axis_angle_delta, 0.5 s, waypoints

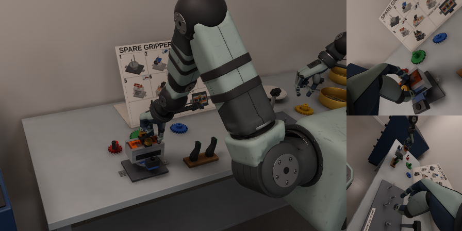R 431 -286 1016, 0 0 -100, 42 91 0, 10, tips 12 23 104, 12 56 105, 5 37 62, -8 34 55. L 473 245 948, 0 -4 -100, -98 -21 1, 30, tips 13 -19 105, 20 -59 105, 12 -64 106, -9 -34 55. Base. Camera -293 611 1520, 75 -42 -51, -45 -89 6

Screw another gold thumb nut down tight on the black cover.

right position: 0.0 0.6 0.2; rotation: -0.98 -0.20 0.09 0.3; thumb: 0.0 0.0 0.0; index: 0.0 0.0 0.0; middle: 0.0 0.0 0.0; ring: 0.0 0.0 0.0
left position: -0.1 2.0 -0.1; rotation: 0.02 0.03 1.00 60.9; gripper: 2.7; thumb: 0.0 0.0 0.0; index: 0.0 -0.2 0.1; middle: -0.7 0.5 -0.1; ring: 0.0 0.0 0.0
base: 0.0 0.1 0.3
